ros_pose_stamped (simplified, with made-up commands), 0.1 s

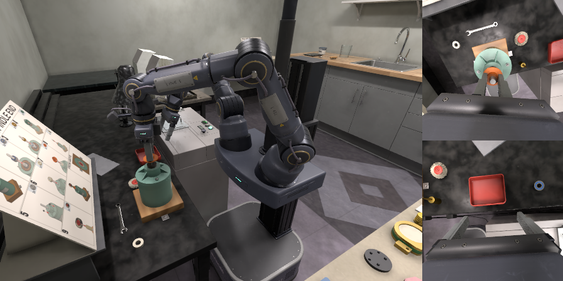R 359 -336 864, 42 0 -91, 0 -100 0, 110. L 500 -1 973, 0 0 -100, -35 -94 0, 23. Base. Camera 609 622 1366, -41 -77 -49, -88 48 0
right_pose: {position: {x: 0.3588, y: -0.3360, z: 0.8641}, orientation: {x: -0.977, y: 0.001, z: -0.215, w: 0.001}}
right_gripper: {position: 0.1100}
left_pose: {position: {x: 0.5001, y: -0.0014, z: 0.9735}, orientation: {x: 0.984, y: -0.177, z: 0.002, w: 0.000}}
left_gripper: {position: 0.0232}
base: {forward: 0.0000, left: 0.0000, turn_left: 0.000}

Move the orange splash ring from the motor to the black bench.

right_pose: {position: {x: 0.3588, y: -0.3361, z: 0.8641}, orientation: {x: -0.977, y: 0.001, z: -0.215, w: 0.001}}
left_pose: {position: {x: 0.4996, y: -0.0011, z: 0.9988}, orientation: {x: 0.984, y: -0.177, z: 0.002, w: 0.001}}
left_gripper: {position: 0.0002}
base: {forward: 0.0001, left: 0.0000, turn_left: 0.000}
